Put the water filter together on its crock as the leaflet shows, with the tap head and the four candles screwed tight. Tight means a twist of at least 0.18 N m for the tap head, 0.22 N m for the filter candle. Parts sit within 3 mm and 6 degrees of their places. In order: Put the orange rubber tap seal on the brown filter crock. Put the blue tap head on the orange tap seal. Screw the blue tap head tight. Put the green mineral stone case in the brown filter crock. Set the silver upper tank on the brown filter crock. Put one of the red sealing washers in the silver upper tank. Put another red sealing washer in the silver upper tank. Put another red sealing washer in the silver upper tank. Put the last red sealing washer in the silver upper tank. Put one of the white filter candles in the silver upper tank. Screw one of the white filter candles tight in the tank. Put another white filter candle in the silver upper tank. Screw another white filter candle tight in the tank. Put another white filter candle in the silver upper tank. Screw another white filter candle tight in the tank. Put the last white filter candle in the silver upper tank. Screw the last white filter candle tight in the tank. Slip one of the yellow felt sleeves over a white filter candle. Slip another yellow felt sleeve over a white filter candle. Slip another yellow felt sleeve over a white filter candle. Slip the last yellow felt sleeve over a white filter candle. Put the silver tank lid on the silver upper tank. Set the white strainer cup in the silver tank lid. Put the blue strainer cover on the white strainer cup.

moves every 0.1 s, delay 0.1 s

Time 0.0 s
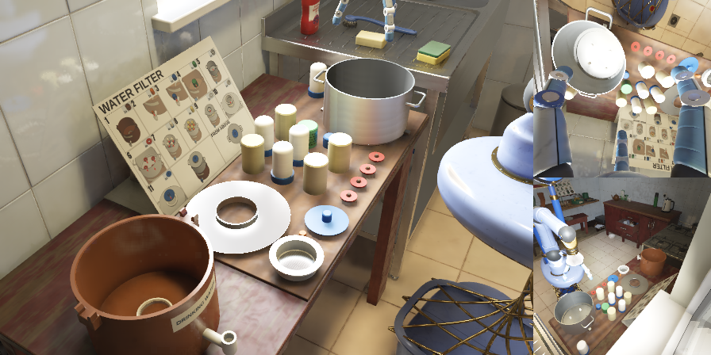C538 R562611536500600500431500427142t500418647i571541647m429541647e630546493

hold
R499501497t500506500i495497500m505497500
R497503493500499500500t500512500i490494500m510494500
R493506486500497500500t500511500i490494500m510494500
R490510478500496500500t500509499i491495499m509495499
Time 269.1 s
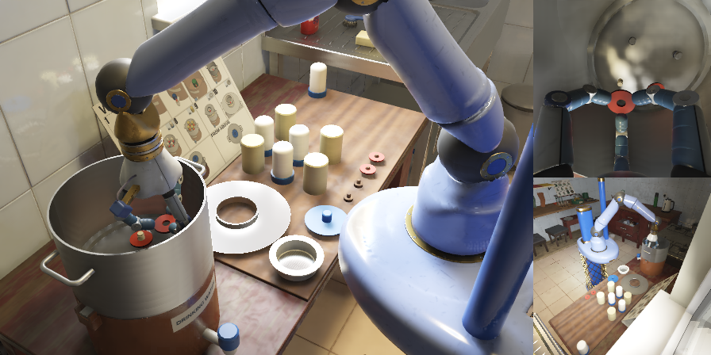C538 R459642401508600502431504572032t500475632i521511632m479511632e526542398

R503518500
R504514501
R503510502
R502506501
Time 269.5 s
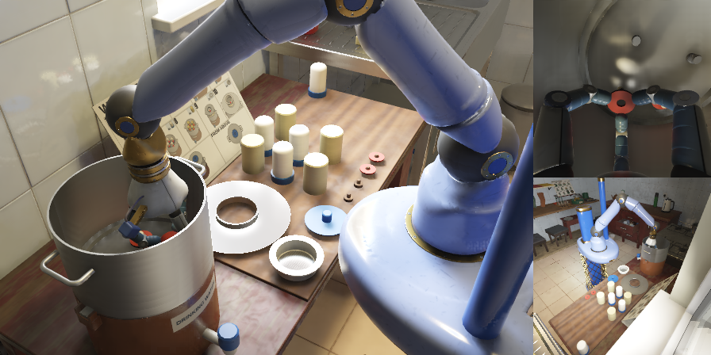C538 R460651401508600502430504572032t500475632i521511632m479511632e524544397

hold
hold
hold
R501503500
R501506501
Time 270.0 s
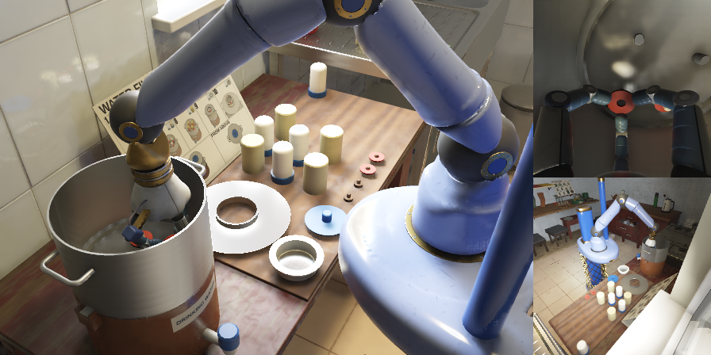C538 R461653401508600502430504572032t500475632i521511632m479511632e523545397

R501506501
hold
R501501500
hold
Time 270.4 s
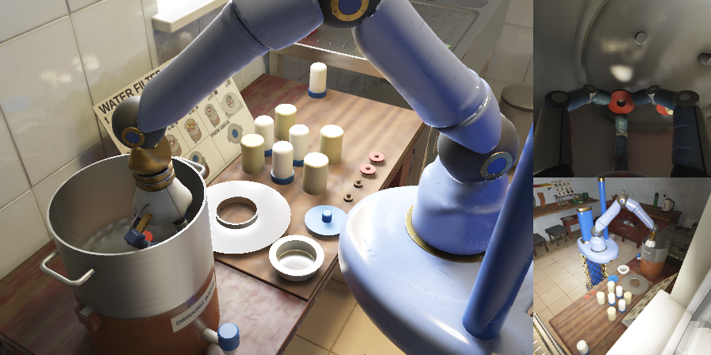C538 R461655402508600502430504572032t500475632i521511632m479511632e523545397

R500500500
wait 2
Ri496497498m504499499
R501500500
R501501500
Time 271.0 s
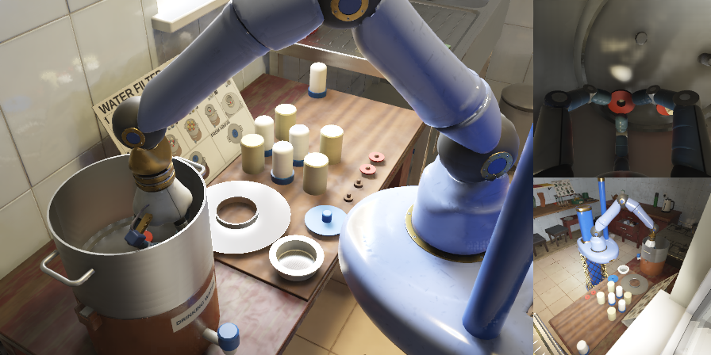C538 R461655402508600502430504572032t500475632i521511632m479511632e522545397

R500502500
R500503499
R500503499
R501504500
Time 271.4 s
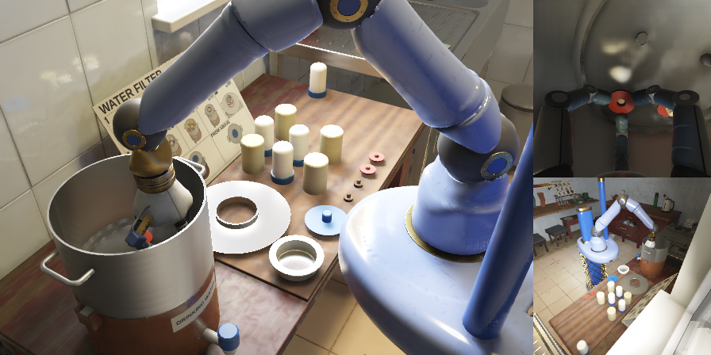C538 R461656401508600502430504572032t500475632i521511632m479511632e522546397

R501504501
R500504501
R500503500
R500502500
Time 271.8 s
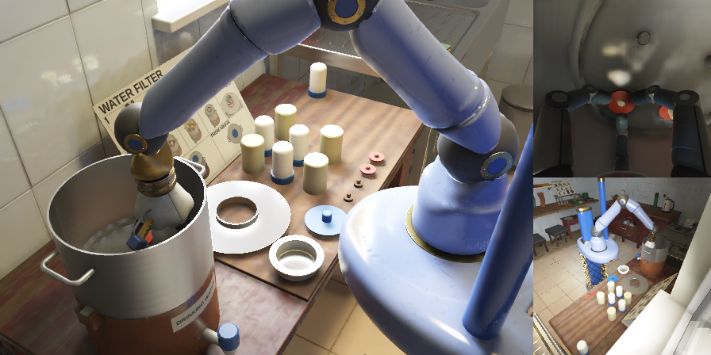C538 R461658402508600502430504572032t500475632i521511632m479512632e522546397

R500502500
hold
hold
hold
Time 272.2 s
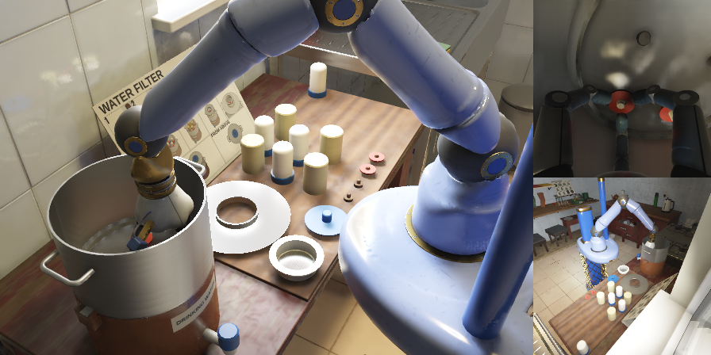C538 R461659401508600502430504572032t500475632i521511632m479512632e521547397

Rt500501499i498499499m502499499
Rt500501500i499500500m501500500
Rt500499500i501501500m499501500
Rt500498500i502501500m498501500
Rt500497500i503501500m497501500
Rt500495500i505503500m495503500
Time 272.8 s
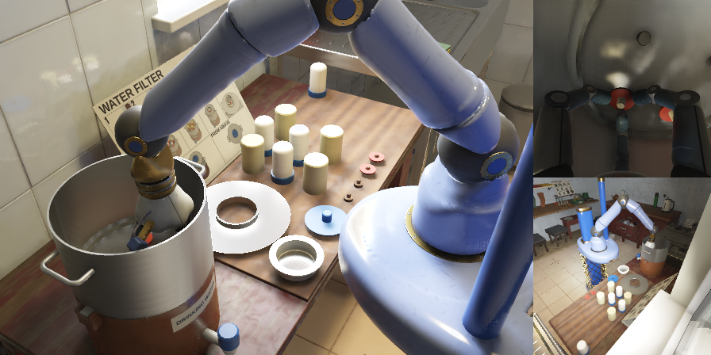C538 R461659401508600502430504572034t500474632i521512632m478512633e521547397

hold
hold
hold
hold
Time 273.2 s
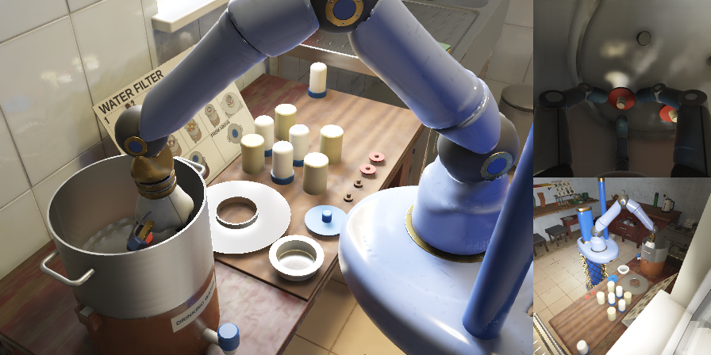C538 R461659401508600502430504572045t500470632i526515632m474515633e521547397

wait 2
R500498500t500498500i501501500m499501500
R499495500
R498491500t500499500
R497486499
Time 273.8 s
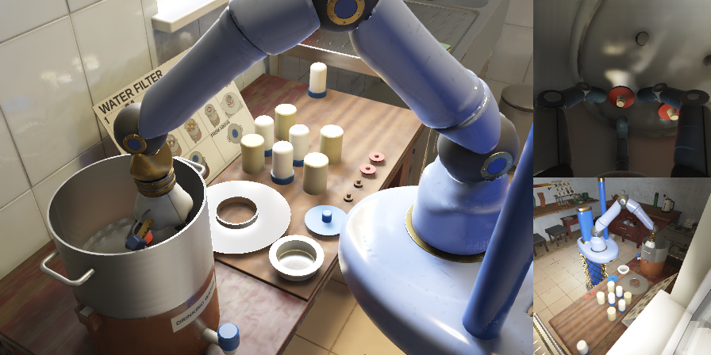C538 R461657401508600502430504572047t500468632i527515632m473516633e521546397

R497476499
R497466499
R497458499
R497454498
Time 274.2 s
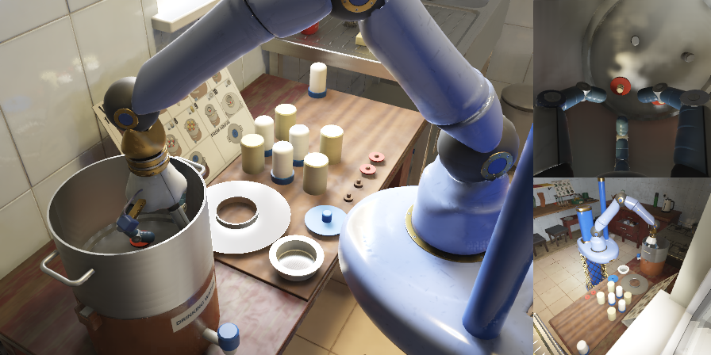C538 R460645401507600502430504572047t500468632i527516632m473516633e525543397

R498453498
R499454498
R500454500
R503456504500501500500
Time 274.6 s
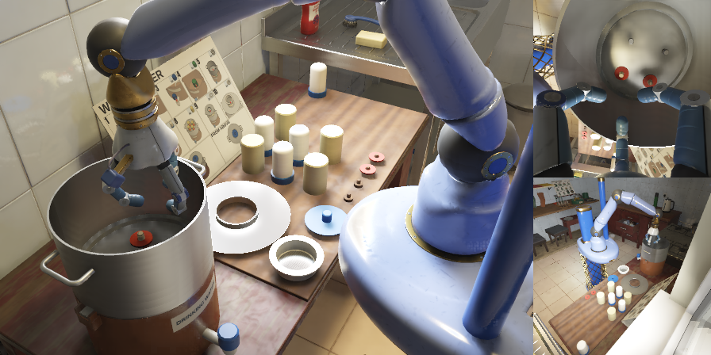C538 R459625400507600502430504572047t500468632i527516632m473516633e532538398

R512468516
R522482528500502500500
R527494535500502500500
R530500538500502501500
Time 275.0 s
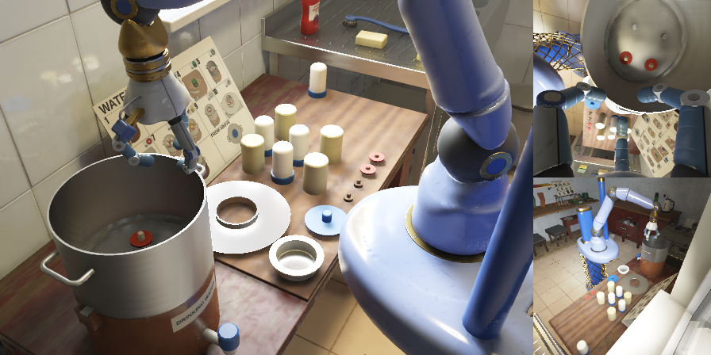C538 R465613409506600501432503573047t500468632i527516632m473516633e539533402

R531502537500502501500
R531501536500502501500
R530500535500502500500
R530500534500503500500
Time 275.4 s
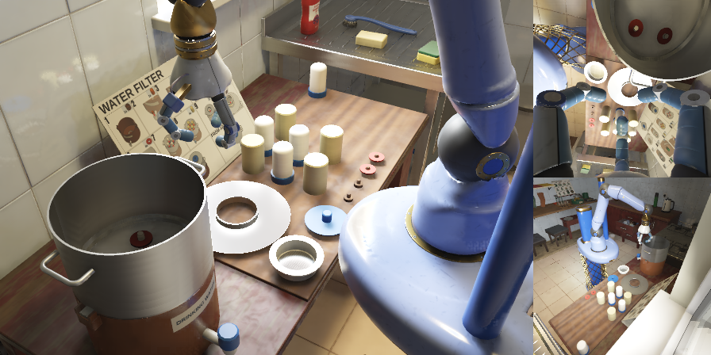C538 R478614425504600501434502575047t500468632i527516632m473516633e551528407

R529502534
R528503534500502501500
R527504534500502501500
R529504535500502500500
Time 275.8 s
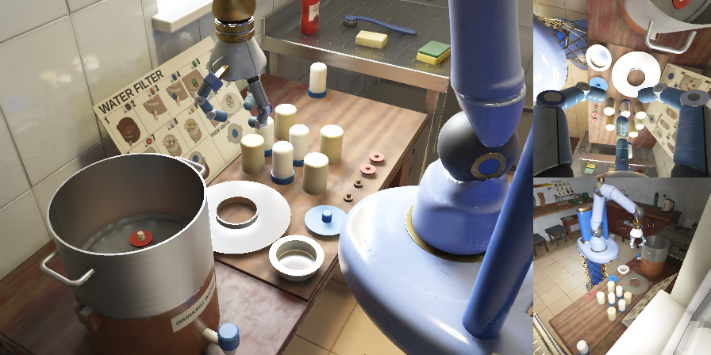C538 R491615440502600500437501577047t500468632i527516632m473516633e560526410

R530505534500502500500
R531506534501503501500
R531508534
R531509533500502500500
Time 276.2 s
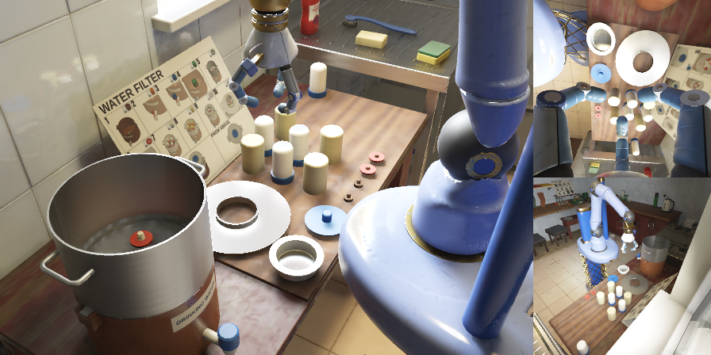C538 R504617455501600500439500579047t500468632i527516632m473516633e565525413

R530509532500502500500
R530509531500502500500
R530513529501502500500
R532517529501502499500
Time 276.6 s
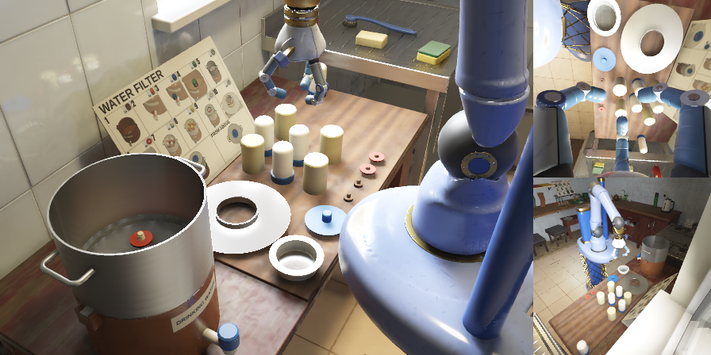C538 R517622470500600499442501581047t500468632i527516632m473516633e567525415

R532518529501502499500
R532518528500502500500
R533518527500502500500e487505511
R534518527
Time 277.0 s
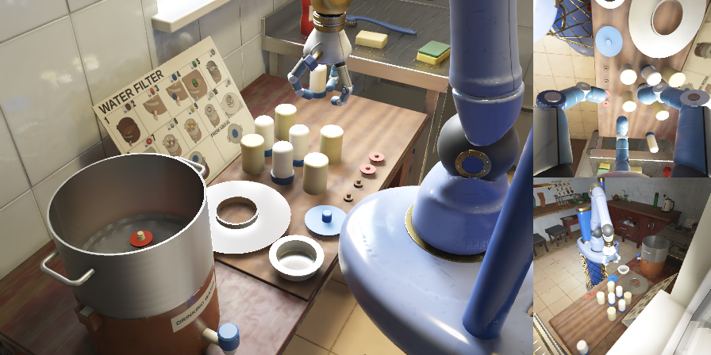C538 R531630482500600499444501583047t500468632i527516632m473516633e563526420

R532519528501502499500
R532520530
R531519530501502500500
R530518529
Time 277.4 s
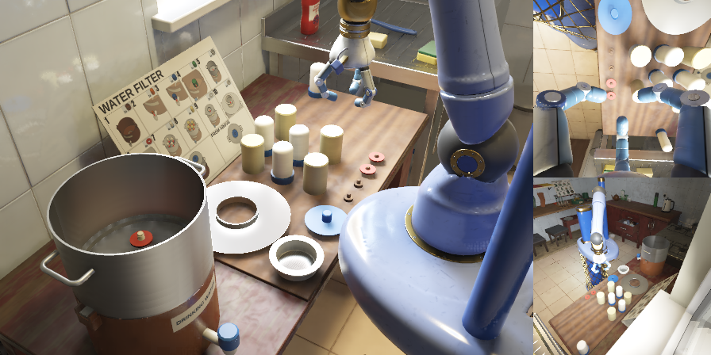C538 R546639495500600499446501584047t500468632i527516632m473516633e556530428

R530518527501502500500
R530518526
R529519526501501499500
R527521526501502499500
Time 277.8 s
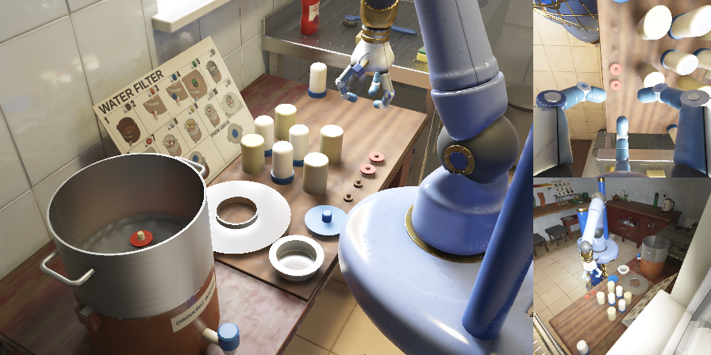C538 R559647507500600499448501585047t500468632i527516632m473516633e553535441

R523525523
R519528518501501500500
R514530512
R508530508
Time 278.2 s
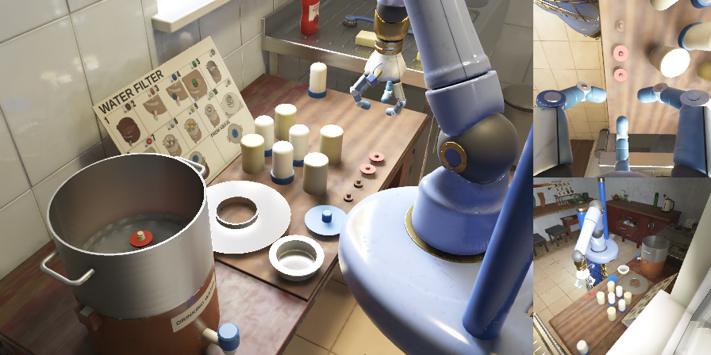C538 R568658517501600499450501587047t500468632i527516632m473516633e554543455

R504530504e497516518
R502530501
R502529499
R502528498
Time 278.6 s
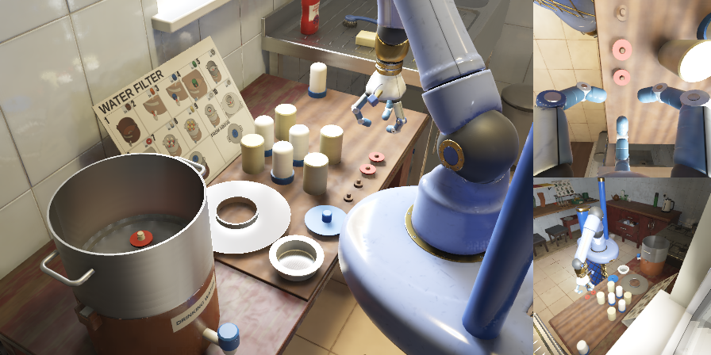C538 R570672518501600499450501587047t500468632i527516632m473516633e553551464

R501528499
R501528500
R500525500
R500521499
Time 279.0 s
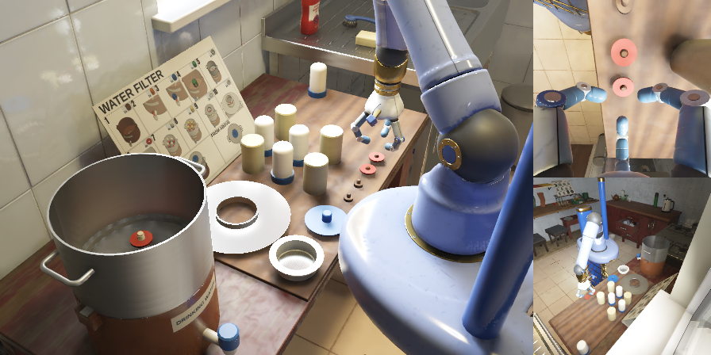C538 R571684518501600499450501587047t500468632i527516632m473516633e554557470

R500516499
R499512500
R499510501
R500508500
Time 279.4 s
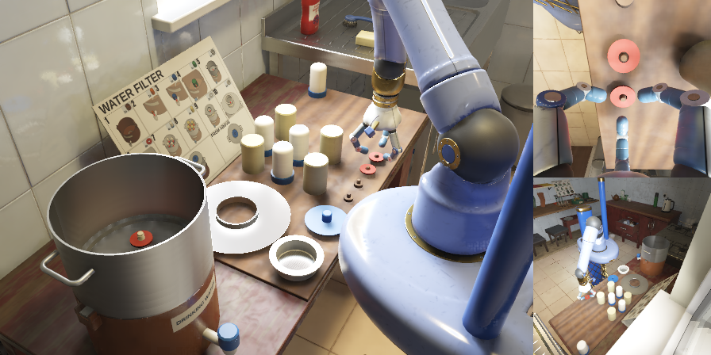C538 R570691518501600500450501587047t500468632i527516632m473516633e554562474

R501504500
R500501500
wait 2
R500501500
R500502500
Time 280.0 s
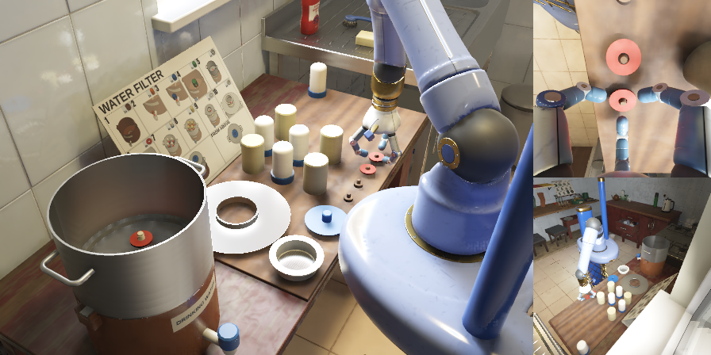C538 R571693518501600500450500587047t500468632i527516632m473516633e555564475

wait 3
R500500500
hold
R500501500
R500502500
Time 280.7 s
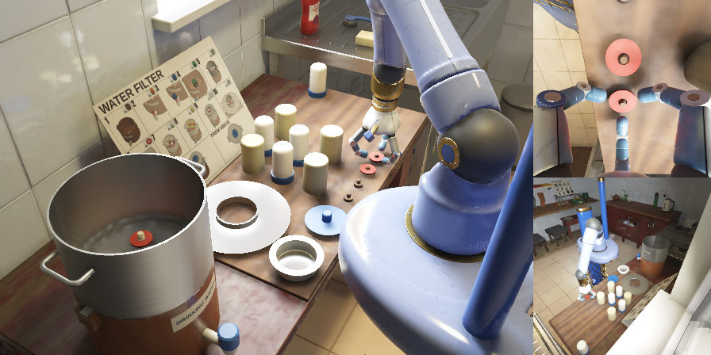C538 R570694518501600500450500587047t500468632i527516632m473516633e555564475

R500503500
R500503500
R500502501
hold
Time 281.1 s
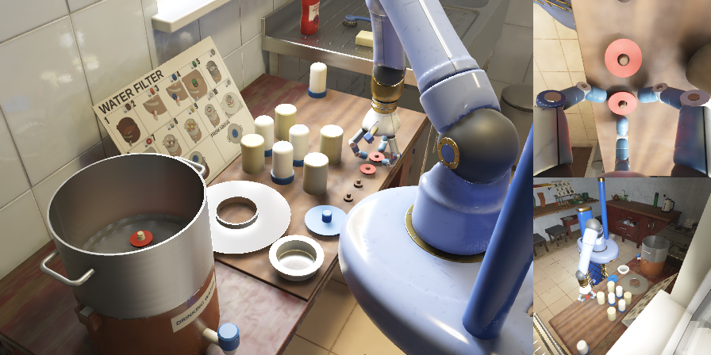C538 R570695518501600500450500587047t500468632i527516632m473516633e555565476

hold
R500500500
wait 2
Rt500502500i498499500m503499500
Rt500504500i496498500m504497500
Rm504497500
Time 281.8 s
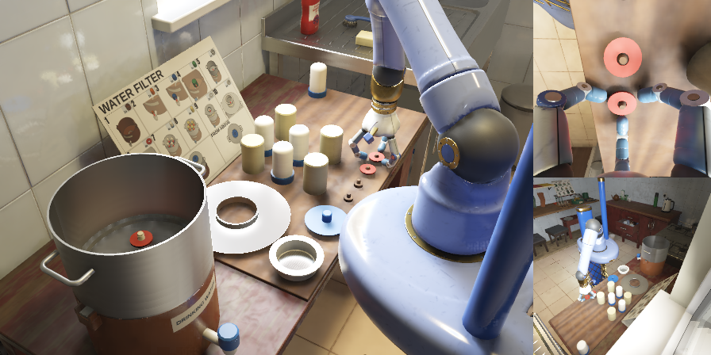C538 R570695518501600500450500587045t500469632i527515632m474515633e555565476

Ri496498500m504497500
Rt500506500i496498500m505498500
Ri496498500m505498500
Ri499499500m502499500
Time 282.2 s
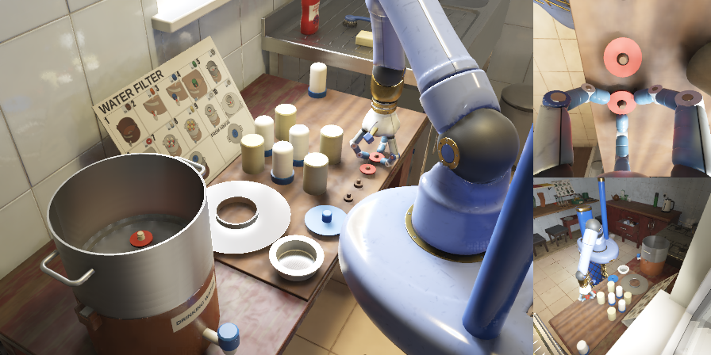C538 R570695518501600500450500587035t500474632i522513633m479512633e555565476

Rt500500499i498498498m503498498
Rt500501498i495497497m505497496
hold
Rm504498498
hold
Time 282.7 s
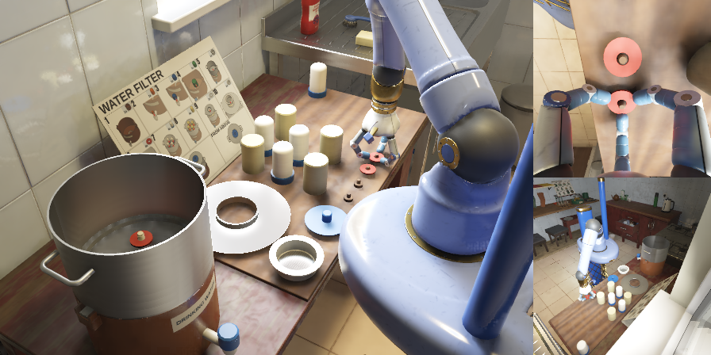C538 R570695518501600500450500587033t500474632i521512632m480512632e555565476

Rm503498499
hold
Ri497499499
Ri498499499m502499499
R500499500t500501500
R500498500
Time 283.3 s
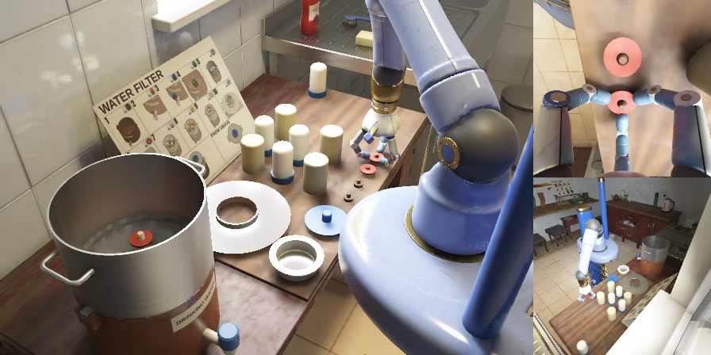C538 R570695518501600500450500587033t500474632i521512632m480512632e555565476

R500497500
R500495499
R500493500t500502499i497498499m503498499
R500492500
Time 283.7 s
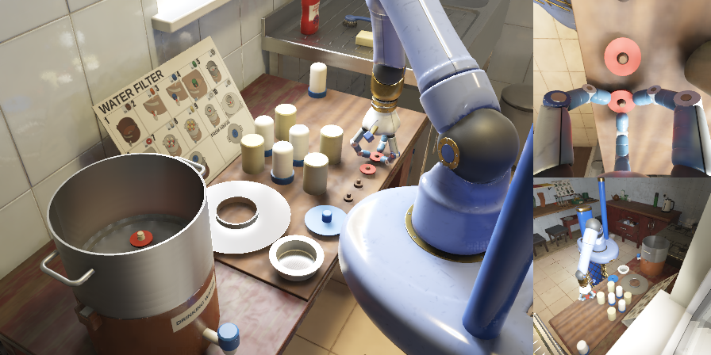C538 R570694518501600500450500587033t500474632i521512632m480512632e555564475

R500492500
R499492500m504498498
R499493500
R500494499
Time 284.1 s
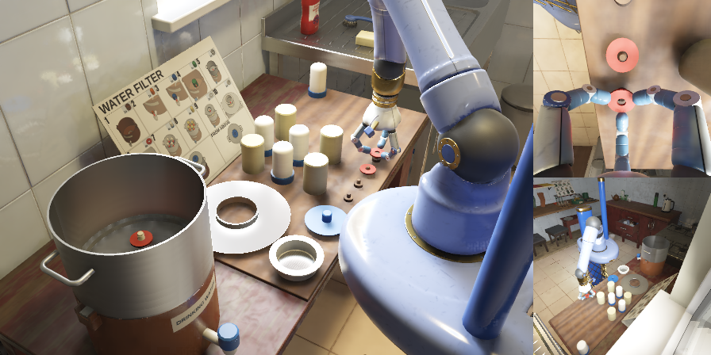C538 R570690518501600500450500587032t500474632i521512632m480511632e554562474

R500496499t500503499
R500498500i496498498
hold
hold
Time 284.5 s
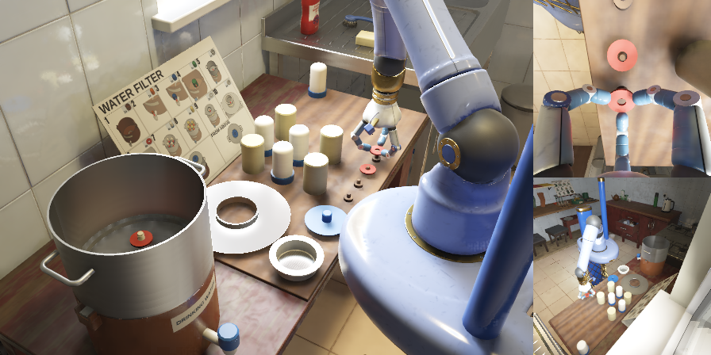C538 R570689518501600500450500587032t500474632i521512632m480512632e554561473

hold
R499496500m504497498
R499491500
R499483500
R498477499e494487487
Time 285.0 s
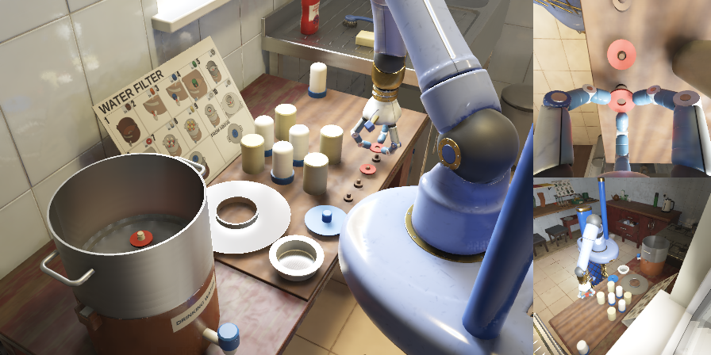C538 R570686518501600500450500587032t500474633i521512632m480511632e554560472

R496472498m505497497
R495469498i496498498
R496468498
R496467497
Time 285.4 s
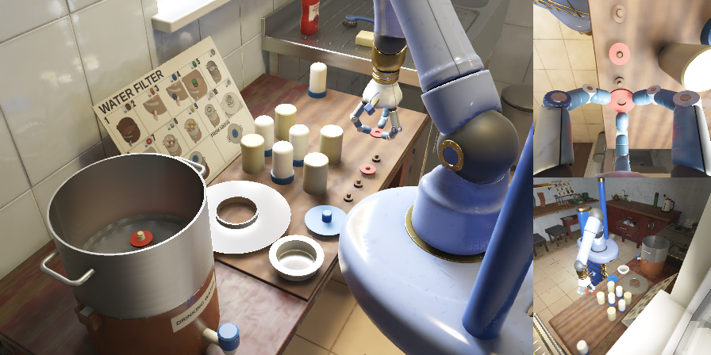C538 R568673517501600500450500587032t500474633i521512632m480511632e552553465

R492467494499499500500
R488467491499498500500
R484468487499496500500
R480469483499495500500
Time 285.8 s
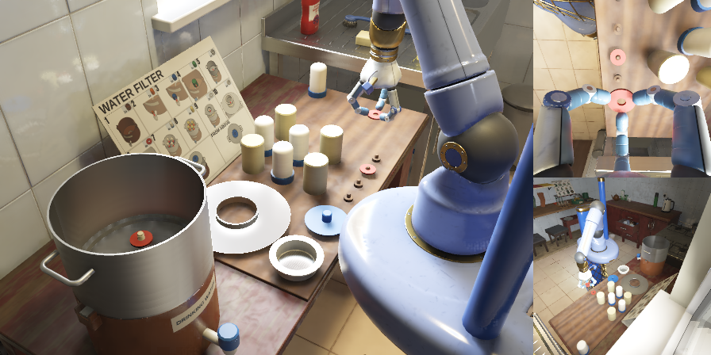C538 R564659514500600500448500586032t500474633i521512632m480511632e552544455

R476472479500493500500
R472476476500491501500
R470478476499491501500
R468478476499491500500
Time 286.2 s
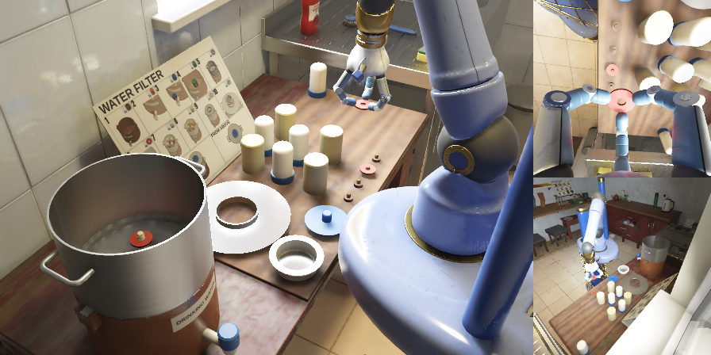C538 R553647504499600501439499579032t500474633i521512632m480511632e553535442

R468479475499491500500
R469480474499491501500
R470481474499491501500
R469480474499491500500
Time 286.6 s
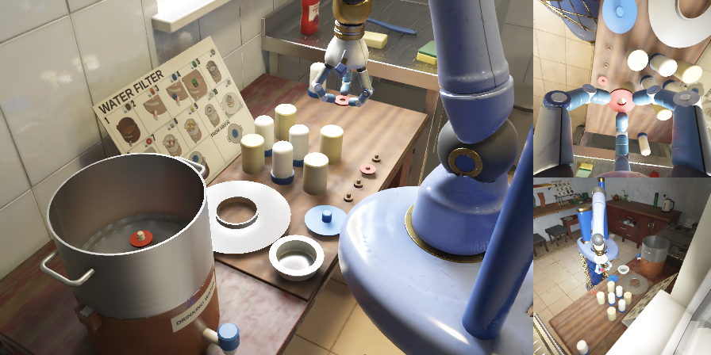C538 R540638493499600500428499570032t500474633i521512632m480511632e557530430

R468479473499491500500
R469478472500491501500
R470478472500491501500
R469479472499491501500
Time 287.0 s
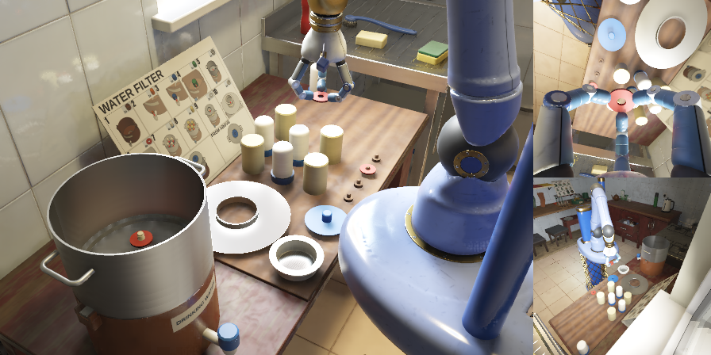C538 R526628481499600500419499559032t500474633i521512632m480511632e562526421

R469480473499490501500
R469480473499490501500
R469482471499491501500
R468485471499491501500
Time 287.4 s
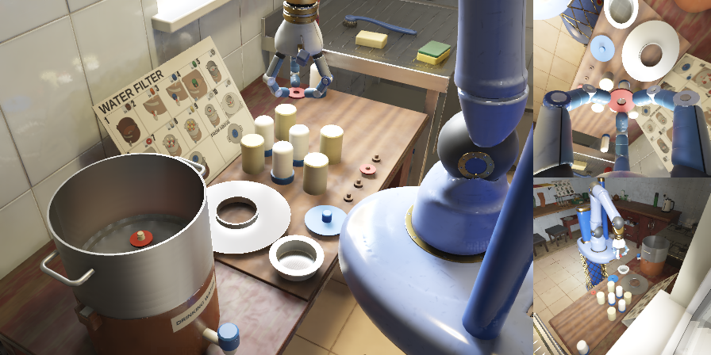C538 R513619469498600500412498547032t500474633i521512632m480511632e566525416

R468487471500491501500
R468489471500491501500
R466491469500490501500
R466493467499490501500i496497498m505499498
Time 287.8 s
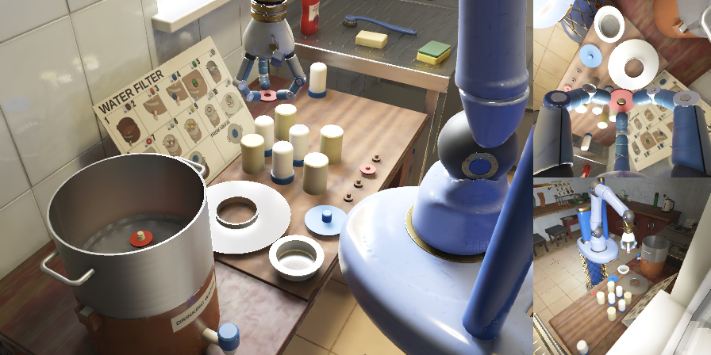C538 R499614455497600500406497534032t500474633i521512632m480511632e565525414

R466494468499491501500
R467495469500492501500
R467497469500491501500e481504493
R467499468500491501500
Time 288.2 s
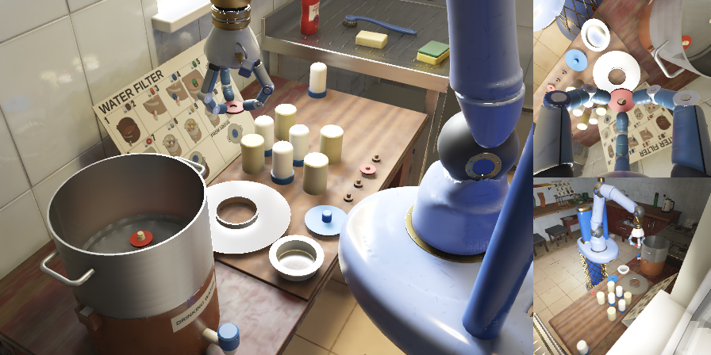C538 R484611441497600499402497521032t500474633i521512632m481511632e559526412

R467500469500491501500
R467501471500491501500m503498499
R467501470500491501500
R468499470500491501500
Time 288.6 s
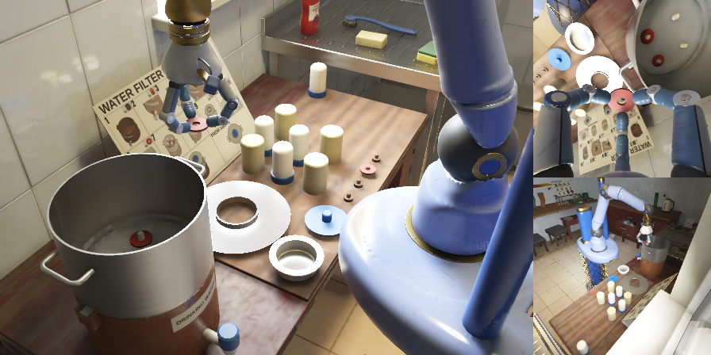C538 R470612427496600499400496507032t500474633i521512632m481511632e549529409

R468499469500491502500
R467499469500491502500
R467499468500491501500
R468499468500491501500
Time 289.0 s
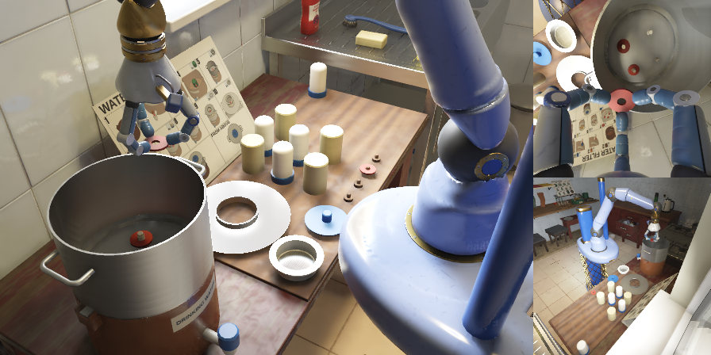C538 R455611414495600499400495493032t500474633i521512632m481511633e539533406

R466500467500491502500
R465502468500491502500
R471509474500493501500
R480517482500495501500
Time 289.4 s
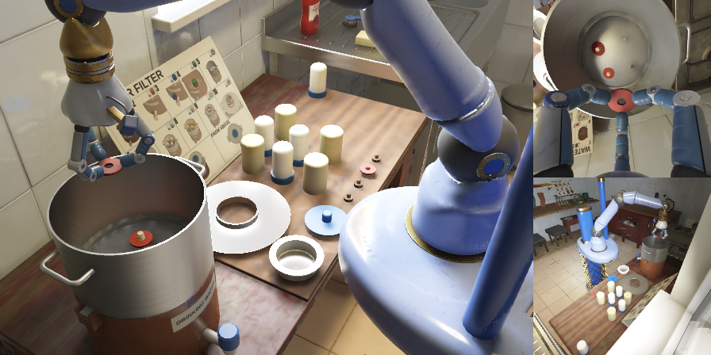C538 R441612399495600499402495480032t500474633i521512632m481511633e526542402

R489523491500497501500
R495527497
R499528500
R501527501i496498498
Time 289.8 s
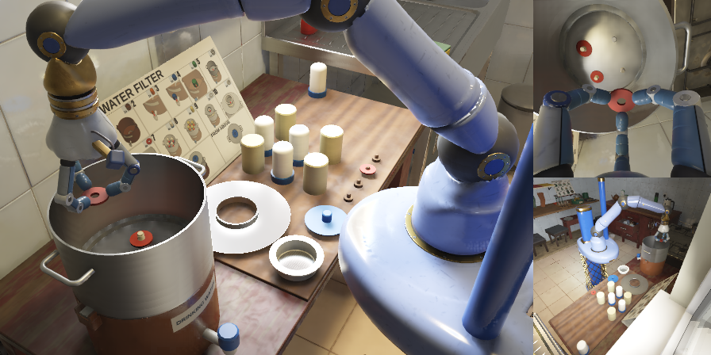C538 R436622396495600499403494476032t500474633i521512632m481511633e520548400

R501528501m503498498
R499528501
R498528500
R498527500
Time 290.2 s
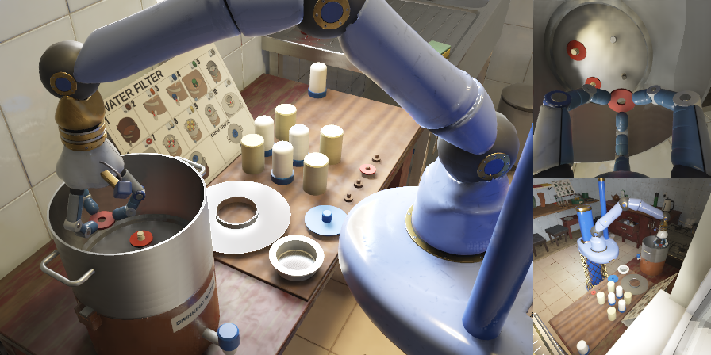C538 R436635396494600499403494477032t500474633i521512632m481511633e518550400

R499527500
R499525499e494508496
R499522499m504498498e494508495
R498518499
